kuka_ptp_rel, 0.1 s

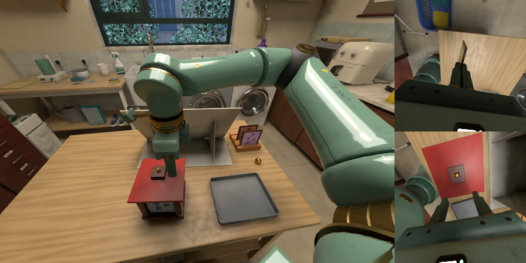R joints 121 35 -95 119 -107 107 -13, 415 -113 210, 1 0 -100, 88 -47 0, 57. L joints 109 44 -74 63 143 -145 -44, 596 383 267, 0 0 -100, 86 -50 1, 3. Torso joints 253. Base. Head -31 38. Camera 177 -44 500, 67 -40 -62, -51 -86 0

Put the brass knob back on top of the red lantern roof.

R: PTP_REL {A1 0.53, A2 4.46, A3 -0.76, A4 3.38, A5 -0.41, A6 0.23, A7 -2.40}
R: GRIP(52.3)
L: GRIP(0.0)
